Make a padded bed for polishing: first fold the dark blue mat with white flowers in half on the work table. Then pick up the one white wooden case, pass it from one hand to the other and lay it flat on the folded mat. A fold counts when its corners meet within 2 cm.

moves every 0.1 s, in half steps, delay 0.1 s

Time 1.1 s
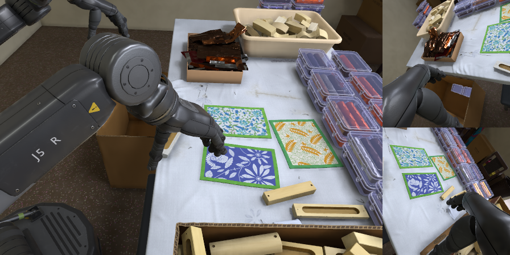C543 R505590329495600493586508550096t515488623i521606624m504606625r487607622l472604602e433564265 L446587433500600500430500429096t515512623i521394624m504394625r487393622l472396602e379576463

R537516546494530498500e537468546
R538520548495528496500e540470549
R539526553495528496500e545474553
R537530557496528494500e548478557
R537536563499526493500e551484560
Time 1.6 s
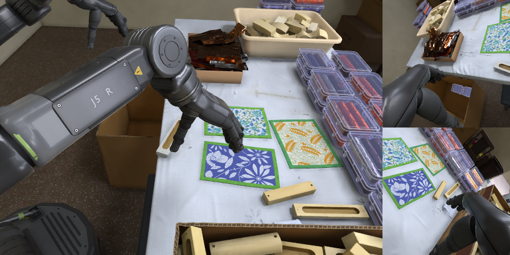C543 R515596341494599489596509525096t515488623i521606624m504606625r487607622l472604602e443556278 L446587433500600500430500429096t515512623i521394624m504394625r487393622l472396602e379576463

R535542567500524494500e553490561
R532548568503522493500e553498561
R529552566503520493500e551504560
R524556566505518493500e549508559
R521558565507516494500e548514557
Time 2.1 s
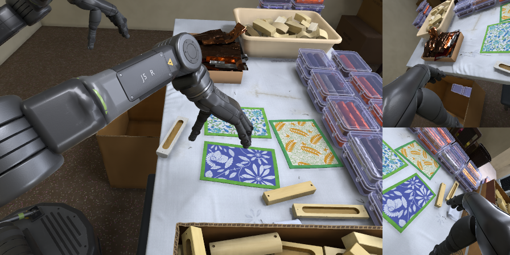C543 R524609358497599490600503505096t515488623i521606624m504606625r487607622l472604602e456553294 L446587433500600500430500429096t515512623i521394624m504394625r487393622l472396602e379576463

R516558561507514494500e546518552
R511560557509514495500e543522548
R506558552508512497500e538522544
R504554547508510497500e533524540
R502546542508508497500e528524536
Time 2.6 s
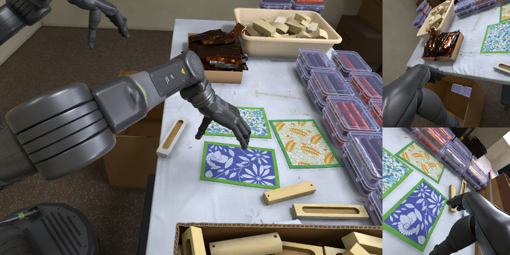C543 R529625373500600496600500493096t515488623i521606624m504606625r487607622l472604602e467557307 L446587433500600500430500429096t515512623i521394624m504394625r487393622l472396602e379576463

R499540534507508499500e523522527
R497532527506506500500e519518523
R497524518506504500500e515514517
R497516512e511510511
hold
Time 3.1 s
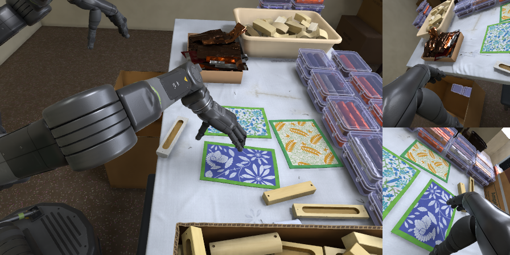C543 R529634381500600502599500487096t515488623i521606624m504606625r487607622l472604602e472562314 L446587433500600500430500429096t515512623i521394624m504394625r487393622l472396602e379576463

R497500503
hold
hold
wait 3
R496494498
hold
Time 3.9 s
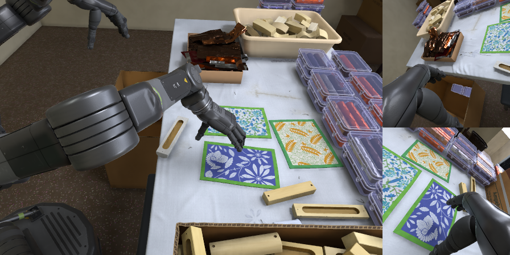C543 R529635382500600502599500487096t515488623i521606624m504606625r487607622l472604602e473563314 L446587433500600500430500429096t515512623i521394624m504394625r487393622l472396602e379576463

hold
hold
R497510501t500504501i500496501m500496500r500496500l500497502
R497524501t500510501i500490501m500490500r500490500l500493504
R496542500t500510501i500488501m500488500r500488500l500491504
R494550498t500512500i500488500m500488500r500488500l501491504
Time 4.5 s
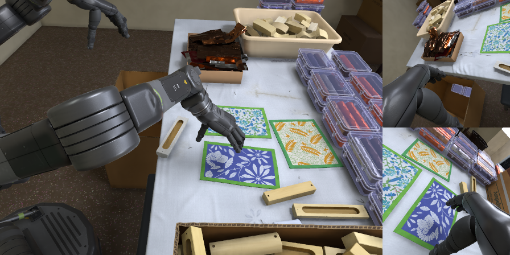C543 R529637382500600502599500487093t515493624i521600625m504602625r488602622l472601604e473563315 L446587433500600500430500429096t515512623i521394624m504394625r487393622l472396602e379576463

R493556497t500512500i500489500m500488500r500488500l501492503
R494556500t500512500i500489500m500488500r500488500l500491502
R496546500t500513500i500489500m500488500r500488500l500491501
R496534500t500505500i500499500m500499500r500495500l500493500
R496522500t501518498i500492499m500497499r500496500l500494500
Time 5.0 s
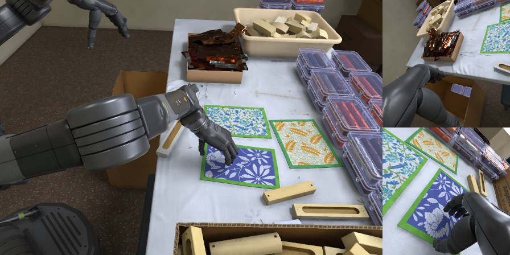C543 R528652382500600502599500487056t515511624i521582626m504582625r488582622l472586609e476568317 L446587433500600500430500429096t515512623i521394624m504394625r487393622l472396602e379576463

R497516501t500501500i500497500m500496500r500497500
R498508499t500506500i500495500m500496500
R498502499t501518496i500488498m500491499r500493500l500493500
Rt500496500i500501500m500498500r500499500l500499500
Rt499492500i500503500r500501500l500501500
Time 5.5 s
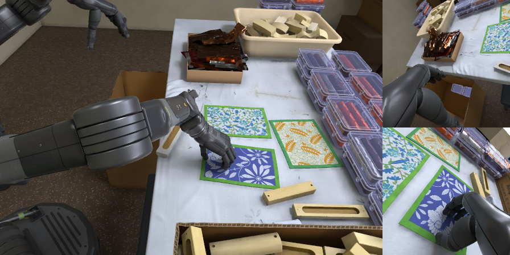C543 R528655382500600502599500488037t515523624i521573625m504578625r488576622l472578609e477569319 L446587432500600500430500429096t515512623i521394624m504394625r487393622l472396602e379576463

Rt499484502
Rt499488501i500503500m500501501
Rt500490501i500503500
Ri500502501m500501501
Rt500493501i500500501m500502501
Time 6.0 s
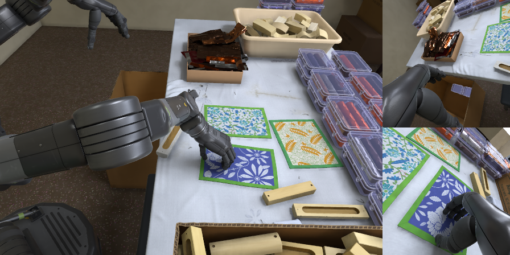C543 R528655382500600502599500487045t515516624i521577625m504575625r488577622l472579609e477569319 L446587433500600500430500429096t515512623i521394624m504394625r487393622l472396602e379576463

Rt500503500i500495500m500495500r500495500l500495500
Rt500505500i500494500
Ri500494500m500495500r500495500l500495500
R497502497t500505500i500494500m500495500r500495500l500495500
Rt500505500i500494500m500495500r500495500l500495500
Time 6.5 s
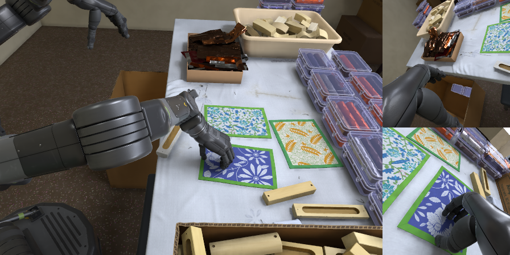C543 R528655382500600502599500488040t515517625i521572626m504571625r488572622l472574609e477569319 L446587433500600500430500429096t515512623i521394624m504394625r487393622l472396602e379576463

Rt500506500i500493500m500495500r500495500l500495500
Rt500506500i500493500m500495500r500495500l500495500
Rt500507500i500493500m500495500r500495500l500495500
Rt500503499i500492499m500494499r500495500l500495500
Ri500491499m500494500r500495500l501495500
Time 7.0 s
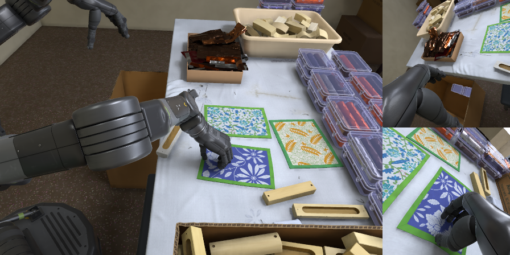C543 R528655382500600502599500488030t515519625i521564626m504564626r488563622l472566609e477569318 L446587433500600500430500429096t515512623i521394624m504394625r487393622l472396602e379576463

Ri500492499m500495500r500495500l501495500
Rt500502500i500493499m500495500r500494500l500495500
Ri500493499m500495500r500494500l500495500
Ri500493499m500495500r500494500l500495500
Ri500494500m500495500r500494500l500495500
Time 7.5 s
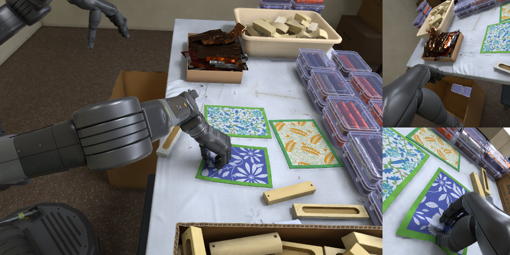C543 R528655382500600502599500487020t515520624i521554626m504556625r488555622l472558609e477569318 L446587432500600500430500429096t515512623i521394624m504394625r487393622l472396602e379576463

Ri500495499m500494500r500494500l500495500
Ri500496499m500494500r500495500l500495500
Rm500494499l500495500
Rt501513498i499498499m500497498
Rt502529493i498490496m501494497
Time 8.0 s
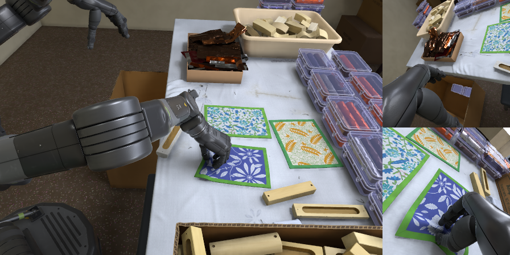C543 R528655382500600502599500488013t515520624i521547624m504549626r487548622l472550609e477569318 L446587433500600500430500429096t515512623i521394624m504394625r487393622l472396602e379576463

R496502498t504542485i498483492m501491495
Rt505539482i498480489m501490495
Rt505538481i499479488m501490495
Rt505538481m501490495
Rt505538481i497479488
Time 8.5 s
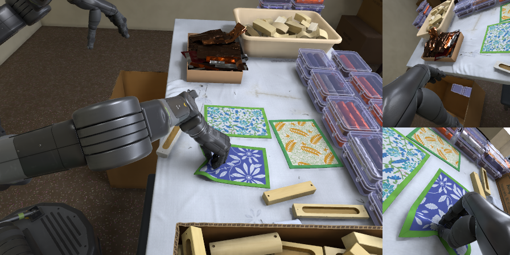C543 R528655382500600502599500488000t515533623i521546624m504545624r488547622l472549609e477569318 L446587433500600500430500429096t515512623i521394624m504394625r487393622l472396602e379576463

hold
R498502499t505538481
hold
Rt505538481
hold
R501500498
R505492498
R512482498
R519462497
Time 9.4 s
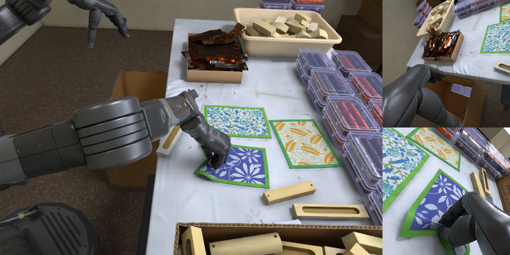C543 R528655382500600502599500488000t516534623i521547625m505545624r488547622l472549609e477569318 L446587433500600500430500429096t515512623i521394624m504394625r487393622l472396602e379576463

R528446494t505538480
R535434493
R542428494
R546426498
R548430498
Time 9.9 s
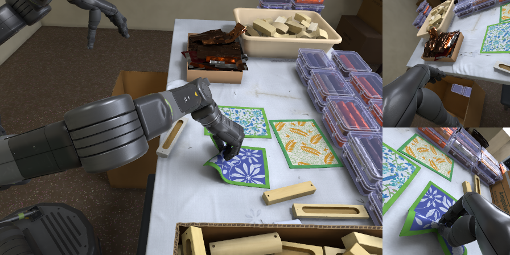C543 R537642380500600502599500487000t516535623i521547625m505545624r488547622l472549609e476567316 L446587432500600500430500429096t515512623i521394624m504394625r487393622l472396602e379576463

R546438498
R539450495
R522472494
R508488497
hold
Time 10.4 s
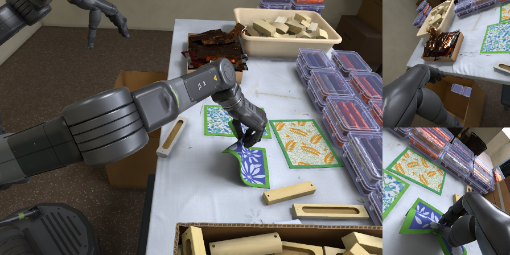C543 R547629379500600502599501487000t516535623i521547625m505545624r488547622l472549609e475566318 L446587433500600500430500429096t515512623i521394624m504394625r487393622l472396602e379576463

hold
hold
hold
R510526498501498498500
R524556495
R528574494500498500500
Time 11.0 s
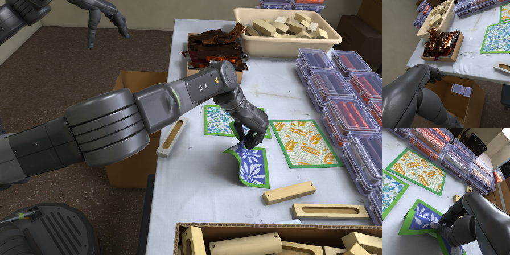C543 R549632379501600502599500488000t516535623i521548625m505545624r488547622l472549609e476566319 L446587433500600500430500429096t515512623i521394624m504394625r487393622l472396602e379576463

R522572498500498500500
R516564498
R512550496
R505528498
hold
